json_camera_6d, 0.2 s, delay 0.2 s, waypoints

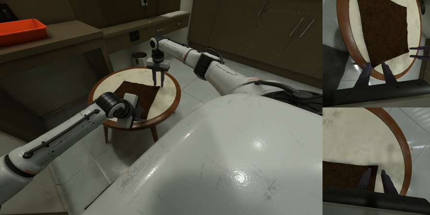R -17 -155 761, 0 66 75, 96 22 -19, 38. L -106 38 580, 16 17 97, 23 -96 13, 38. Camera 979, 0 -66 -75
{"right": {"position": [-0.017, -0.155, 0.761], "rotation": [0.290, -0.719, 0.632, 0.957, 0.215, -0.194], "gripper": 0.038}, "left": {"position": [-0.106, 0.038, 0.580], "rotation": [-0.960, -0.204, 0.191, 0.231, -0.964, 0.133], "gripper": 0.038}}

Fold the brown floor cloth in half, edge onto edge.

{"right": {"position": [-0.015, -0.156, 0.757], "rotation": [0.291, -0.723, 0.627, 0.957, 0.222, -0.189], "gripper": 0.038}, "left": {"position": [-0.102, 0.033, 0.580], "rotation": [-0.853, -0.473, 0.220, 0.497, -0.865, 0.067], "gripper": 0.038}}
